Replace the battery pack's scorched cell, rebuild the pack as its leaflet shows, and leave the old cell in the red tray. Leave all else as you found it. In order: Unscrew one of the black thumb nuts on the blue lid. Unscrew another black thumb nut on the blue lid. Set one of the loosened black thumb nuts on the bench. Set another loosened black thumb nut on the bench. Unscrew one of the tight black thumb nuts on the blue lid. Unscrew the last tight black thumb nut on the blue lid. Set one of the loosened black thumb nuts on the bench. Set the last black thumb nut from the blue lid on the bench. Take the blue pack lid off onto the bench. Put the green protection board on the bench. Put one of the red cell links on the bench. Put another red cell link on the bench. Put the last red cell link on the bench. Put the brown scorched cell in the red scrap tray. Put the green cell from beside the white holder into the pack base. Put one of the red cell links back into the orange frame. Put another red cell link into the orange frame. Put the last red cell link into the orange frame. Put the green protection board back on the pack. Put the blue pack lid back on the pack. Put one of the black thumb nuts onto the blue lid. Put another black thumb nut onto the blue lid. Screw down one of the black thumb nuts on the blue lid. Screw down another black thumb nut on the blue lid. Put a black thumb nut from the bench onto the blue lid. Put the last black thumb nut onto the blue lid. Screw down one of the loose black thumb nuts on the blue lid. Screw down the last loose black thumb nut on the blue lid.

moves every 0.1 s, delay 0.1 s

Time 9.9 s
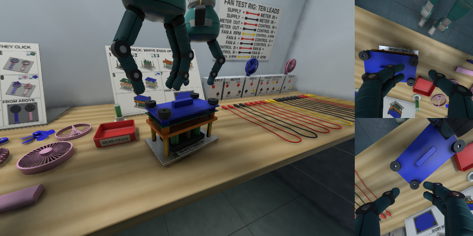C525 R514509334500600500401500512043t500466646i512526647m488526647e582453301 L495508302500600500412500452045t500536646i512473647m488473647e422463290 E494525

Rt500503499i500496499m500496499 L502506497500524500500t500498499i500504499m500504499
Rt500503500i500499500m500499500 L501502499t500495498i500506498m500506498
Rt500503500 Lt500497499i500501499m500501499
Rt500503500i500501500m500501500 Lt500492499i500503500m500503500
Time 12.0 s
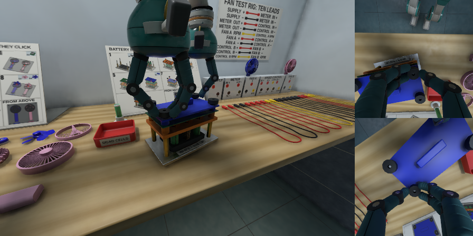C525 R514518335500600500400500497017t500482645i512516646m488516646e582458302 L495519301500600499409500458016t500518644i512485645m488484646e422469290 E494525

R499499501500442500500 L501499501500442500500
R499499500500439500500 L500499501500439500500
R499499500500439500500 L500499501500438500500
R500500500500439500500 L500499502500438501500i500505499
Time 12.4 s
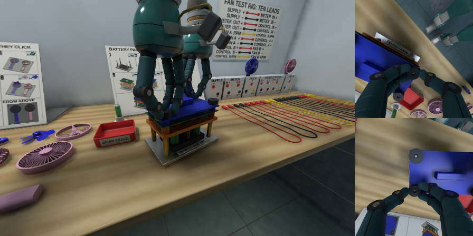C525 R514518335500600500439500421017t500482645i512516646m488516646e581459302 L495519301500600499474499403016t500518644i512485645m488484646e422470290 E494525

R500500500500440500500 L500499502500439501500
R500500500500439500500 L500499502501439500500
R500500500500439500500e500498500 L499499501501439500500
R500500500500439500500 L499499501500438500500
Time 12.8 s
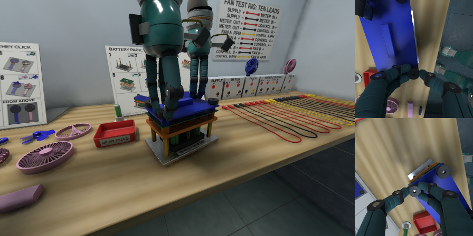C525 R514518335500600500523500403016t500482645i512516646m488516646e581460302 L496518301500600500559500419016t500518644i512486646m488484646e422470290 E494525

R500500500500439500500 L499499501500438500500e500497500
R501500500500439500500 L499499501500439501500
R501500500500439500500 L499499500500439501500
R501500500500439500500 L499500500500439500500
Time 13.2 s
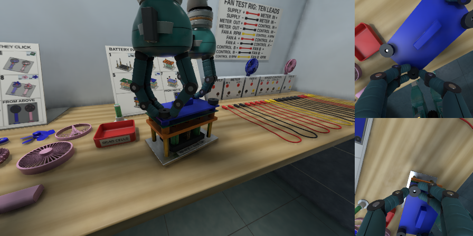C525 R514518335500600500591500458016t500482645i512516646m488515646e581460302 L496518302500600500600500496016t500518644i512486646m488484646e423470290 E494525

R501500501500439500500 L500500500500439500500
R502500501501440500500 L500499500500440500500
R502500501501440500500 L500499500500440500500
R502500502501440500500 L500499499500440500500
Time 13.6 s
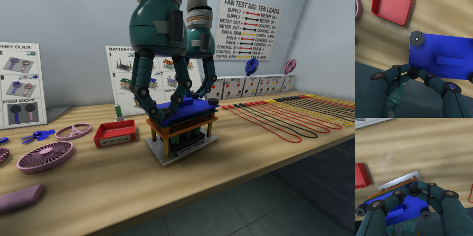C525 R514518335500600500590500544016t500482645i512515645m488515645e581461302 L495518302500600500565500576016t500518644i512486646m488484646e423471290 E494525

R502500502500439500500 L500499499500439500500t500489497m500507498
R502500502500439500500 L500499499500439500500
R502500502501439500500 L501499500499439500500
R502500503501440500500e500497500 L501500500499440500500e500489500
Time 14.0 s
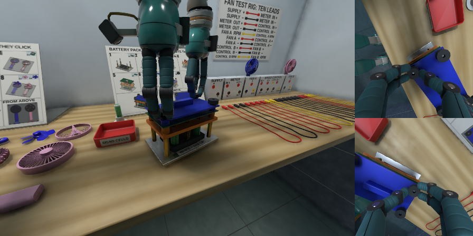C525 R514518335500600500520500598016t500482645i512515645m488515645e582462302 L495518302500600500481500598015t500517645i512485646m488484646e422472290 E494525

R501500502500440500500 L501499500500440500500
R501500502500440500500 L501499500500440500500i500506498
R501500502501440500500 L501499500500440500500
R501499502501444500500t500509497i500496499m500496499 L501499500500443500500t500492497i500505498m500506498
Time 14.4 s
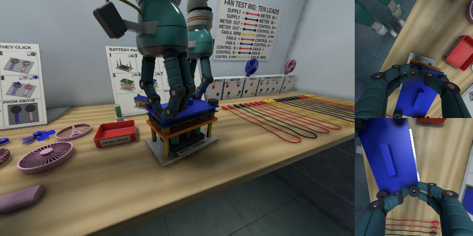C525 R514518335500600500436500577016t500482645i512515645m488515645e581462302 L495518302500600500412500547015t500517645i512485646m488484646e422469290 E494525

R501499502500465500500t500503499i500499500m500499500 L502499500500464500500t500497499i500502499m500502499
R500500502500487500500t500499500i500501500m500501500 Lt500501500i500499500m500499500
R500500502t500498500i500502500m500502500 L501499501t500502500i500497500m500498500
Rt500497500i500503500m500503500 Lt500503500i500496500m500496500
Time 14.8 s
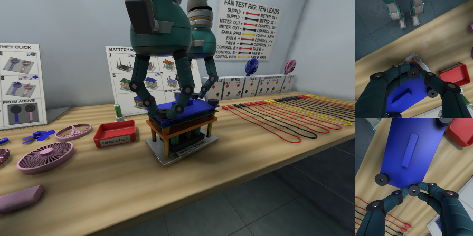C525 R514518335500600500416500554019t500480645i512517646m488516646e581462302 L495518301500600500401500517019t500520646i512484646m488483646e422469290 E494525

Rm500503500 Lt500503500i500496500m500496500
R500500500500500500500 L500500500500500500500i500497500
R500500500i500502500m500503500 L500500500i500497500
R500500500500504500500i500502500 L500500500500504500500
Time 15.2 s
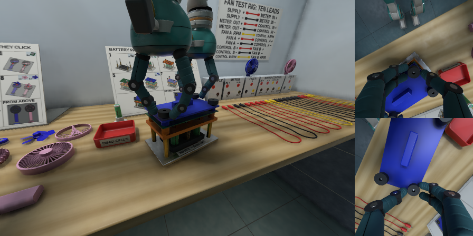C525 R514518335500600500416500554024t500478645i512519646m488519646e581462302 L495518301500600500401500517025t500522646i512480646m488479646e422469290 E494525

R500500500500525500500t500499500i500502501m500503501 L500500500500525500500m500499500
R500500500500547500500i500502501 L500500500500547500500t500501500
R500500500500558500500 L500500500500558500500
R500500499500561500500i500501500 L500500500500561500500
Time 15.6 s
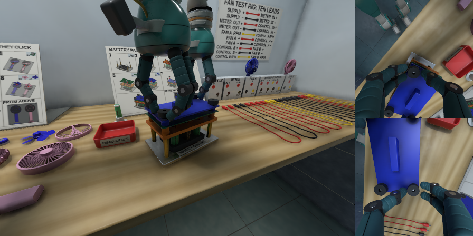C525 R514518335500600500459500591027t500477645i512521647m488521646e581462302 L495518302500600500427500568027t500523646i512479646m488478646e422469290 E494525

R500500499500560500500 L499500501500560500500
R500500500500560500500e500496500 L499500501500560500500
R500500500500560500500 L500500500500560500500
R500500500500561500500 L500500500500561500500
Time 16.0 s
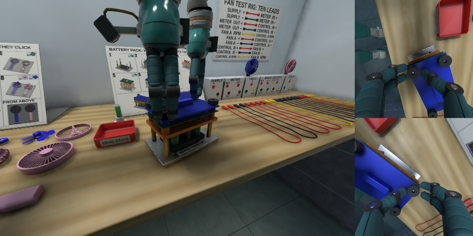C525 R514518335500600500546500589028t500477645i512522647m488521647e581461302 L495518302500600500508500600028t500523646i512479646m488478646e422469290 E494525

R500500500500560500500 L500500500500561500500
R500500500500561500500 L500500500500561500500
R500500500500561500500 L501500500500560499500
R500500500500561500500 L501501500500560499500
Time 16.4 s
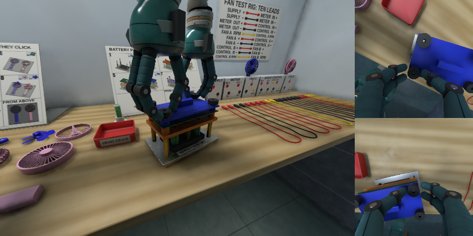C525 R514518335500600500598500520028t500477645i512522647m488521647e581461302 L495518302500600500583500556028t500523646i512479646m488478646e422468290 E494525

R500500500500561500500 L500501500500561500500
R500500500500560500500e500495500 L500501500500561500500
R500500500500560500500 L500500499500560500500
R500499500500561499500 L500500499500561500500
